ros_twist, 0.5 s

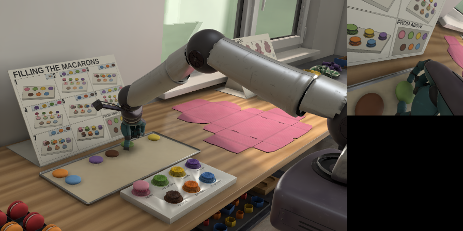R 774 -113 15, 0 0 -100, 63 -78 0, 24, tips 17 20 106, 16 74 108, 7 44 66, -10 41 59, -21 41 53. Camera -111 797 599, 57 -74 -34, -77 -63 7

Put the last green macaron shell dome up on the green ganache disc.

twist: {linear: {x: -0.173, y: 0.079, z: 0.052}, angular: {x: 0.00, y: -0.01, z: 0.02}}
gripper: {position: 0.009}
thumb: {thumb_x: 0.000, thumb_y: 0.000, thumb_z: 0.000}
index: {index_x: 0.000, index_y: 0.000, index_z: 0.000}
middle: {middle_x: 0.000, middle_y: 0.000, middle_z: 0.000}
ring: {ring_x: 0.000, ring_y: 0.000, ring_z: 0.000}
little: {little_x: 0.000, little_y: 0.000, little_z: 0.000}
